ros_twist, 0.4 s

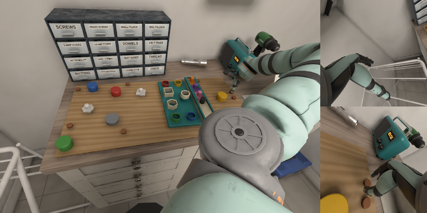R 141 -797 37, 0 1 -100, 11 -99 -1, 20, tips 13 16 104, 13 61 105, 5 36 62. L 481 201 369, 0 0 -100, -100 0 0, 81, tips 13 10 103, 18 -89 104, 3 -90 105. Base. Head -52 42. Camera 93 -68 491, 39 -58 -72, -78 -62 7

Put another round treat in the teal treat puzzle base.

right_twist: {linear: {x: -0.001, y: -0.005, z: -0.008}, angular: {x: 0.00, y: 0.00, z: 0.00}}
right_gripper: {position: 0.022}
right_thumb: {thumb_x: -0.002, thumb_y: -0.003, thumb_z: 0.000}
right_index: {index_x: 0.000, index_y: 0.005, index_z: 0.000}
right_middle: {middle_x: 0.001, middle_y: 0.000, middle_z: 0.003}
left_twist: {linear: {x: 0.000, y: 0.001, z: 0.000}, angular: {x: 0.00, y: 0.00, z: 0.00}}
left_gripper: {position: 0.081}
left_thumb: {thumb_x: 0.000, thumb_y: 0.000, thumb_z: 0.000}
left_index: {index_x: 0.000, index_y: 0.000, index_z: 0.000}
left_middle: {middle_x: 0.000, middle_y: 0.000, middle_z: 0.000}
cmd_vel: {linear: {x: 0.000, y: 0.000}, angular: {z: 0.000}}
head: {pan: 0.00, tilt: 0.00}
